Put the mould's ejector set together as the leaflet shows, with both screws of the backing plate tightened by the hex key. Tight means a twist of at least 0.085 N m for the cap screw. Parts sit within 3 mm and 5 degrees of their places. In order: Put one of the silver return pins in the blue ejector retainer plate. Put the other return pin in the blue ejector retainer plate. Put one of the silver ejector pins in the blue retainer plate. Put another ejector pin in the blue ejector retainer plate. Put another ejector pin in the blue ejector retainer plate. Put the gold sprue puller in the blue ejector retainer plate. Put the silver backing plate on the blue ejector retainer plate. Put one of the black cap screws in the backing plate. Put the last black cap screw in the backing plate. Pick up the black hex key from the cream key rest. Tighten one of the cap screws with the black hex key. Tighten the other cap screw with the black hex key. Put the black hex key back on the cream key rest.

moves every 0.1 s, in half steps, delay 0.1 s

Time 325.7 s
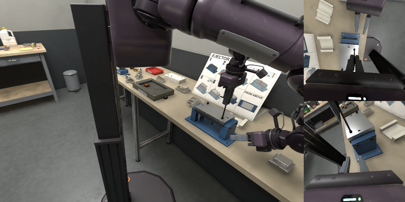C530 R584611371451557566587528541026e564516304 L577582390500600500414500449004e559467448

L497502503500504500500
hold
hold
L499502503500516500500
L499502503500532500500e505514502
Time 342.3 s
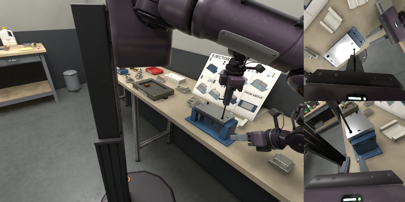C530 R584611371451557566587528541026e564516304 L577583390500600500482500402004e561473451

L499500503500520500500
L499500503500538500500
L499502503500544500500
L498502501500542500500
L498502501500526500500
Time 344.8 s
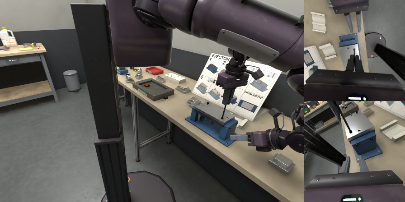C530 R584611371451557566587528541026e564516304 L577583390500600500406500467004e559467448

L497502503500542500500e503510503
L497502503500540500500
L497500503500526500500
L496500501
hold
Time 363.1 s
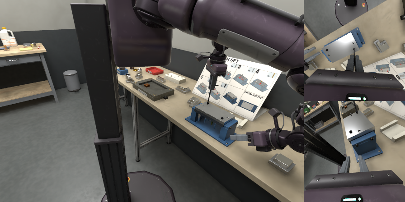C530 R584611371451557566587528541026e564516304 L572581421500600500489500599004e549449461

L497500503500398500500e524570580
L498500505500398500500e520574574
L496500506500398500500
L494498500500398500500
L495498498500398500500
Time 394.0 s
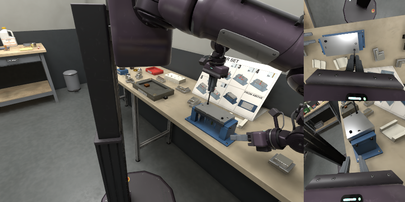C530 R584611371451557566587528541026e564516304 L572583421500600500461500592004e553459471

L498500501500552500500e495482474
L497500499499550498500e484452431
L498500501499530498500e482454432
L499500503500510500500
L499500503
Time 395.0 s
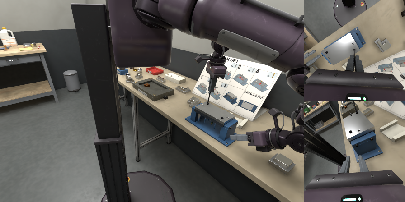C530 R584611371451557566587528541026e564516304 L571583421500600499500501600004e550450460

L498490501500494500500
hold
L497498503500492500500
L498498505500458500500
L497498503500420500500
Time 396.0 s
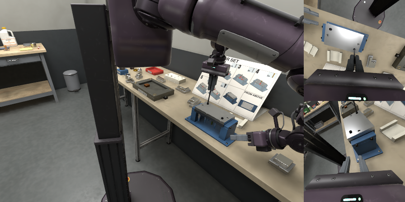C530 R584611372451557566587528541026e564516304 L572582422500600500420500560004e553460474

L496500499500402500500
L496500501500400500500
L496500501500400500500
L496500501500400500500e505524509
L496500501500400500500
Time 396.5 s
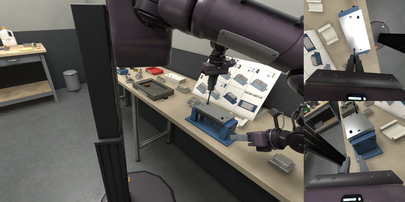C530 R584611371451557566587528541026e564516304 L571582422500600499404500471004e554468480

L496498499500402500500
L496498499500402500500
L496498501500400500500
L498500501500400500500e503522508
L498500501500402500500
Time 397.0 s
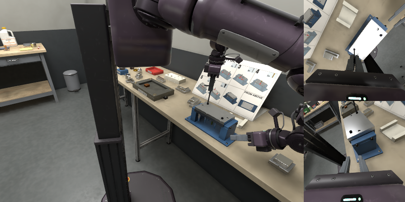C530 R584611371451557566587528541026e564516304 L571582421500600499469499405004e555475484

L498498501500402500500e501516504
L496498501500400500500e501508502
L497498499500400500500
L498500501500402500500
L499500503501408502500
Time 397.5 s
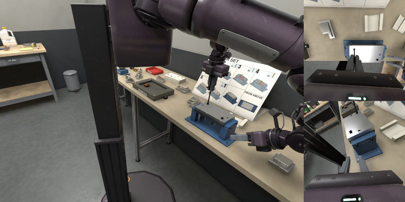C530 R584611371451557566587528541026e564516304 L571582421500600499559499419004e555479486

L498498501500442500500
L498498501
L496500501500498500500
hold
hold
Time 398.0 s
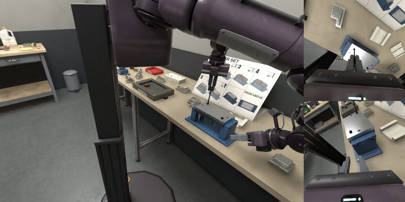C530 R584611371451557566587528541026e564516304 L571582421500600500588500453004e555483487

hold
L497500503
L495500504
L495502504
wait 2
L496502501
hold
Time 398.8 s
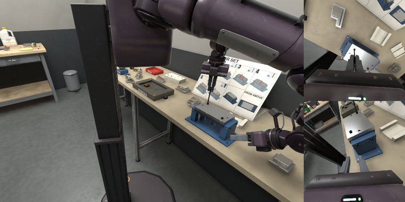C530 R584611371451557566587528541026e564516304 L571582421500600500588500453004e555483487

L496502501
hold
hold
hold
L496500501500512500500
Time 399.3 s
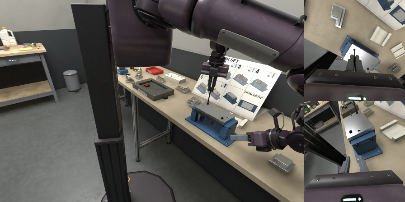C530 R584611371451557566587528541026e564516304 L571583421500600500588500453004e555484487

L496500501500524500500
L496502501500526500500e502490493
L496502501500524500500
L496502501500516500500
hold
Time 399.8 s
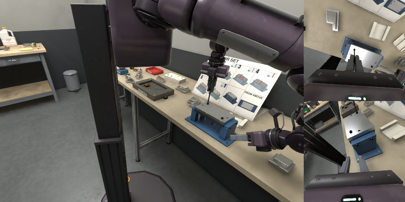C530 R584611371451557566587528541026e564516304 L571583421501600500577500436004e555482486

hold
L497502503498520501500
L497502503498538501500
L497500503500544500500
L497500503500542500500
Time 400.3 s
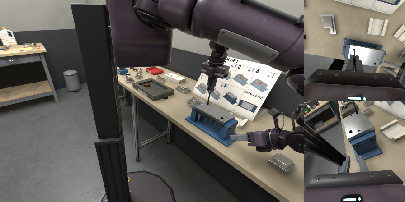C530 R584611371451557566587528541026e564516304 L571583421500600499563499422004e555481486

L497500503500526500500
hold
hold
L498502501502520499500
L498502501502540499500
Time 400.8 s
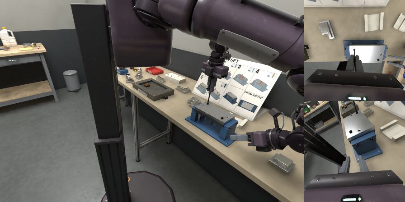C530 R584611371451557566587528541026e564516304 L571583421500600499548499412004e555480486

L499500503500546500500e501486491
L499500503500542500500
L499500503500526500500
hold
hold
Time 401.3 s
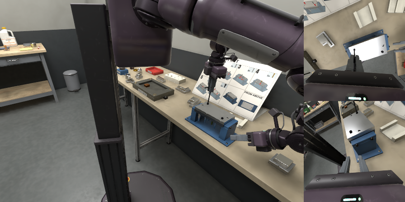C530 R584611371451557566587528541026e564516304 L571583421500600500517500401004e555477484

L497500503499518498500
L499500503499538498500
L499500503500546500500
L498500501500542500500
L498500501499526498500
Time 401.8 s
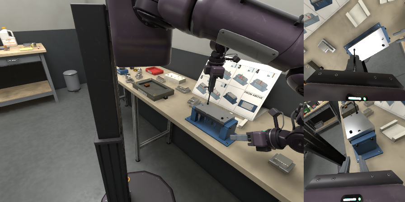C530 R584611371451557566587528541026e564516304 L571583422500600499489499401004e555476484

hold
hold
L498500501500518500500
L498500501500538500500
L496500501500546500500e500484489
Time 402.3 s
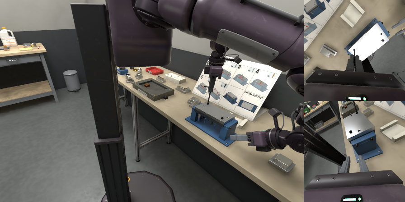C530 R584611371451557566587528541026e564516304 L571583421500600500472500404004e555475483

L497500503499542498500
L496500501499526498500
hold
hold
L496500501500508500500
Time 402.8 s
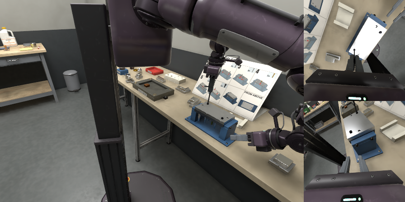C530 R584611371451557566587528541026e564516304 L571583421500600500450500414004e555472481

L496500501500516500500
L496500501500518500500
L496500501498518501500
L496500501498512501500
hold
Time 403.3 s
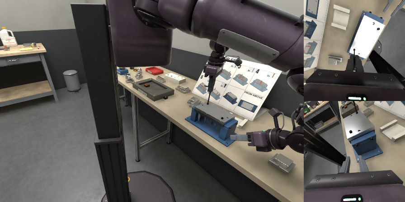C530 R584611371451557566587528541026e564516304 L571583422500600500439500421005e555471481

hold
L497500503500508500500
L497500503500514500500
L496500501500518500500
L496500501498516501500
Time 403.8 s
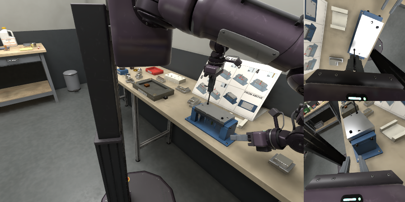C530 R584611371451557566587528541026e564516304 L571583422500600500434500425005e555471481

L496500501498510501504
hold
hold
hold
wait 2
L496500501500494500500
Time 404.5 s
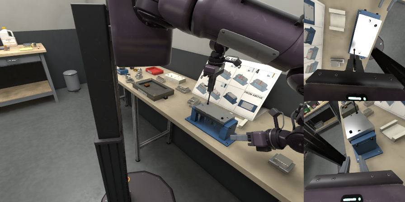C530 R584611371451557566587528541026e564516304 L571583422500600500429500429005e555470480

L496500501500486500500
L496500501498484501500
L497500503498486501500
L496498501500492500500
L496494501
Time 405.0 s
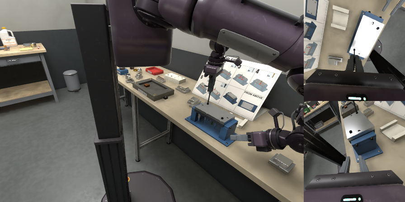C530 R584611371451557566587528541026e564516304 L571583422500600500438500421004e555471481

L498488501
L498482501
L498474501
L496476501
L495488504
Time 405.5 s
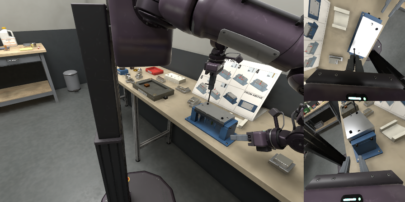C530 R584611371451557566587528541026e564516304 L571580421501600500438500421004e554470482

hold
hold
hold
hold
R506492498495500493500 L500494500500496500500
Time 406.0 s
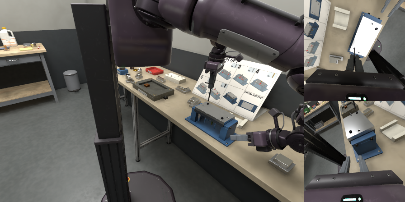C530 R584611371451557566587528541026e564516304 L571579422500600500438500421004e554469482

R519488493489500487500 L506486498500492500500
R530482489483500481500 L511480496500488500500
R536478487479500476500 L513478495500484500500
R536478489476508479500 L516478497500482500500
R535480492474516486500 L518480496500482500500e499492492
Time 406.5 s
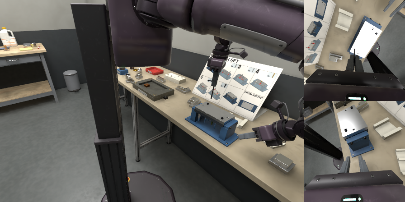C530 R591607369462573557591519536026e563510300 L574575420500600500447500415004e554468482

R535478496473520489500 L519484493500482500500e501492491
R533478503473522489500 L521488493500482500500
R531478508474522488500 L523490492500482500500
R529480509476524492500 L523492492499482498500
R523480511477526495500 L524494491499484498500
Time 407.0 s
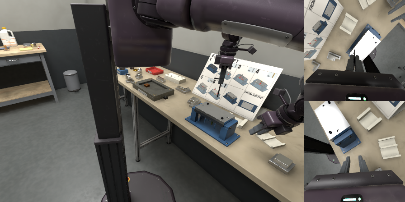C530 R601602368481589542598515513026e562505297 L581571418500600500463500407004e554467479

R519482512480528497500 L524494489500484500500
R519484510480530498500 L523494488500482500500
R518484509481530500500 L524494489500482500500
R514484510487530507500 L523494492500484500500
R510486511495532510500 L523492492500482500500
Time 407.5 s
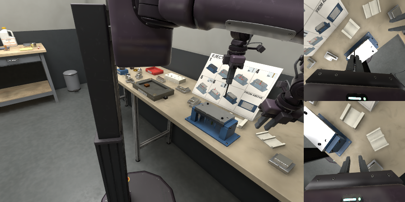C530 R607598371491595529597514482026e565503300 L588570415500600500479500402004e556468475

R507488514498532513500 L524494489499482498500
R505490513498532513500 L524494489499484498500
R505488513498534513500 L522494490500484500500
R503488516498532513500 L522492490500482500500
R500490519496532514500 L524492491500482500500
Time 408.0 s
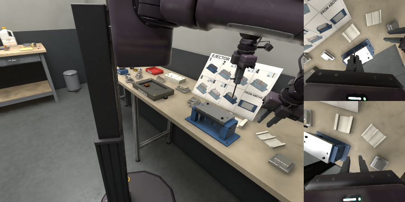C530 R610595374488595530584526452026e567504304 L595568412500600500495500400004e558469470

R498490520496534514500 L524492491499484498500
R497490520498532513500 L521494493499486498500
R497490520498532513500 L514494493500488500500
R495490517501532515500 L511496494500490500500
R495490517505532515500 L508496497500492500500
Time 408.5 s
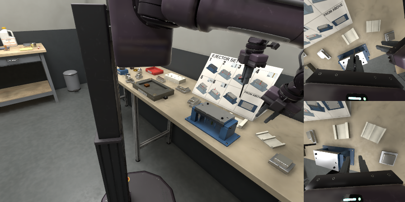C530 R611593379485593532561534429026e569505307 L602567409500600500509500400004e559471465

R495490517508532516500
R495490517507528514500
R496494512505518509500
hold
hold
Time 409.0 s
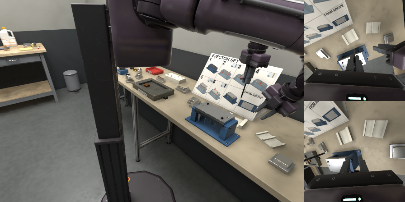C530 R610591382483589541538545419026e568508306 L603567408500600500512500401004e559471464

hold
R496494508504512505500
R496492514507526513500
R495492517509528518500
R495490517509528520500
R494490519511526524500
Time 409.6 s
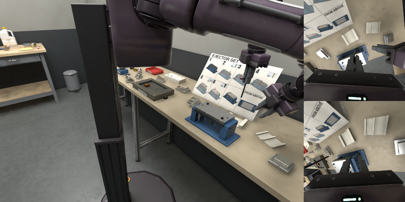C530 R610590384482586548522551417026e566510305 L603567408500600500512500401004e559471464

R492490520509522526500
R492490520509522526500
R492490520511522526500
R491490516511522526500
R491492516509522526500
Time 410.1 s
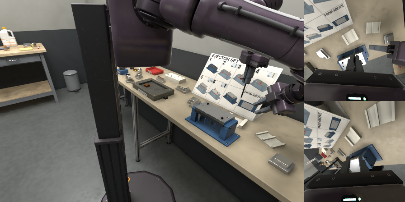C530 R609587389475575561489560421026e566514306 L603567409500600500512500401004e559471464

R491492516509522526500
R491492516509522526500
R493490517511522526500
R493490517511522526500
R491492516509522526500
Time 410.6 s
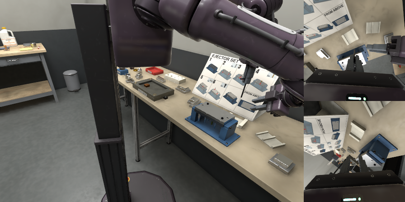C530 R608585393471562573458560433026e564520306 L603567408500600500512500401004e559471464

R491492516509522526500
R491490516511522524500
R491490516511522524500
R493492515511520526500
R493492515512518528500
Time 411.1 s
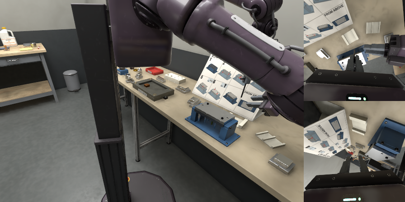C530 R606584397475547584431552450026e559526304 L603567408500600500512500401004e559471464

R491492516513516529500
R489492517514514529500
R490490514517512530500
R489490512517512530500
R492490513516512528500
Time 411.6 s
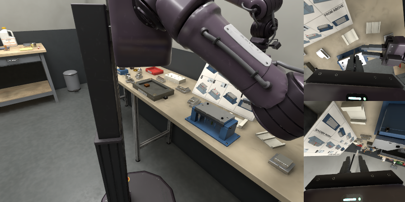C530 R605582401477529593412535467026e555533305 L603567408500600500512500401004e559471464

R494492513514512529500
R494492513515512531500
R492492513517512530500
R491492512513512525500
R493492509511510519500
